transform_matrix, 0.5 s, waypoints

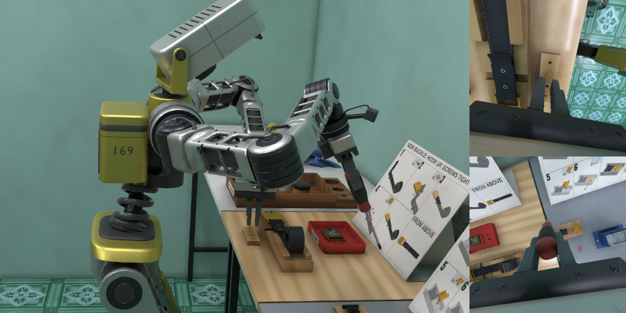R 431 -245 1096, 44 -2 -90, -8 -100 -1, 28. L 291 141 856, 1 0 -100, -99 14 -1, 11. Base. Camera -74 -1634 1528, 16 95 -26, 99 -15 6
right matrix: 0.894 -0.078 0.441 0.431 -0.075 -0.997 -0.024 -0.245 0.441 -0.011 -0.897 1.096; gripper: 0.028
left matrix: -0.142 -0.990 0.007 0.291 -0.990 0.142 0.002 0.141 -0.003 -0.006 -1.000 0.856; gripper: 0.011
base: 0.000 0.000 0.000

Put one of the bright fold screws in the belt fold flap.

right matrix: 0.894 -0.079 0.441 0.431 -0.075 -0.997 -0.025 -0.245 0.442 -0.011 -0.897 1.096; gripper: 0.018
left matrix: -0.141 -0.990 0.004 0.290 -0.990 0.141 0.001 0.140 -0.002 -0.004 -1.000 0.835
